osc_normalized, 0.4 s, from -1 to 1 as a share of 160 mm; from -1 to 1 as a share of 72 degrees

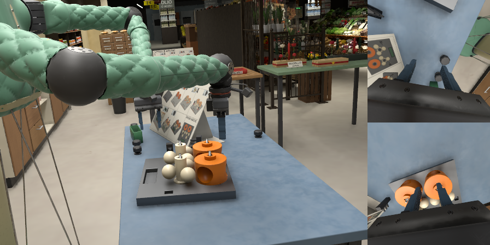R 829 -28 995, 0 0 -100, 1 -100 0, 39. L 521 280 939, 0 0 -100, -96 -26 0, 62. Base. Camera 870 -1137 1354, -14 95 -27, 99 12 -8

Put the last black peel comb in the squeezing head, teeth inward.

[-0.209, 0.535, -0.047, 0.000, 0.000, 0.000, 0.29, -0.318, 0.502, -0.037, 0.001, -0.001, 0.052, -0.13, 0.000, 0.000, 0.000]
